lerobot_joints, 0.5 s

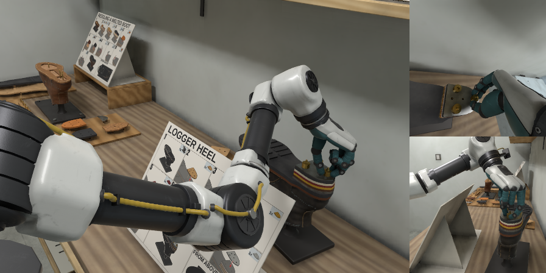R joints 38 42 72 0 -98 61, 463 -639 237, 0 0 -100, 10 -99 0, 10, tips 16 33 124, 24 59 126, 7 58 125, -10 40 61, -21 40 55. Torso joints 405. Base. Camera -267 -396 658, 90 4 -44, 7 -100 4
{"j1.pos": 38.4, "j2.pos": 42.4, "j3.pos": 72.2, "j4.pos": 0.2, "j5.pos": -98.3, "j6.pos": 60.8, "grip.pos": 11, "thumb_x.pos": 15.8, "thumb_y.pos": 33.4, "thumb_z.pos": 124.1, "index_x.pos": 23.5, "index_y.pos": 59.3, "index_z.pos": 125.6, "middle_x.pos": 6.6, "middle_y.pos": 58.3, "middle_z.pos": 124.8, "ring_x.pos": -9.9, "ring_y.pos": 39.9, "ring_z.pos": 61.2, "little_x.pos": -20.9, "little_y.pos": 39.8, "little_z.pos": 54.9, "t1.pos": 404.7, "forward.pos": 0.0, "left.pos": 0.0, "turn_left.pos": 0.0}

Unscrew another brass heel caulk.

{"j1.pos": 16.5, "j2.pos": 67.1, "j3.pos": 84.5, "j4.pos": 52.3, "j5.pos": -69.0, "j6.pos": 21.9, "grip.pos": 0, "thumb_x.pos": 14.8, "thumb_y.pos": 45.4, "thumb_z.pos": 120.1, "index_x.pos": 22.4, "index_y.pos": 52.9, "index_z.pos": 123.1, "middle_x.pos": 6.4, "middle_y.pos": 52.9, "middle_z.pos": 122.8, "ring_x.pos": -9.9, "ring_y.pos": 40.8, "ring_z.pos": 57.5, "little_x.pos": -21.1, "little_y.pos": 40.6, "little_z.pos": 52.4, "t1.pos": 404.8, "forward.pos": 0.0, "left.pos": 0.0, "turn_left.pos": 0.0}
